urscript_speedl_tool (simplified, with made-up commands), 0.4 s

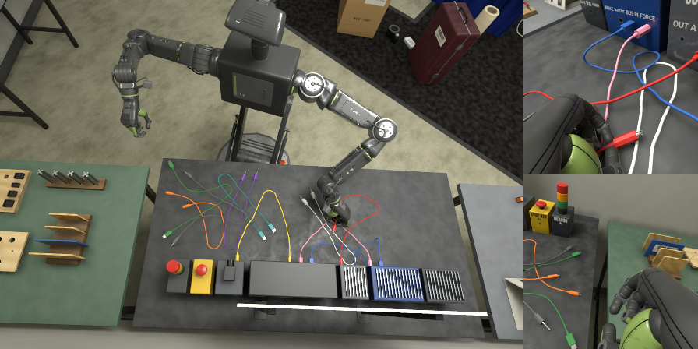R -392 1028 618, 35 93 -14, -35 -1 -94, 4, tips 17 33 106, 18 61 108, 6 44 74, -10 40 66, -21 39 59. L 390 1261 313, -13 92 -36, -95 -1 32, 0, tips 18 -35 106, 19 -53 107, 6 -43 71, -10 -40 63, -21 -39 57. Base. Camera 1258, 5 92 40, 100 -6 0

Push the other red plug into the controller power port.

right: speedl(in_tool([0.000, 0.000, 0.000, 0.00, 0.00, 0.00]), a=5)
right: rq_move(244)
right: set_thumb([0.000, 0.000, 0.000])
right: set_index([0.000, 0.000, 0.000])
right: set_middle([0.000, 0.000, 0.000])
right: set_ring([0.000, 0.000, 0.000])
right: set_little([0.000, 0.000, 0.000])
left: speedl(in_tool([0.038, 0.003, -0.076, 0.02, 0.00, -0.04]), a=5)
left: rq_move(255)
left: set_thumb([0.000, -0.003, -0.002])
left: set_index([0.000, 0.000, 0.000])
left: set_middle([0.000, 0.000, -0.010])
left: set_ring([0.000, 0.000, -0.009])
left: set_little([0.001, -0.003, -0.008])
set_base([0.000, 0.000, 0.000])
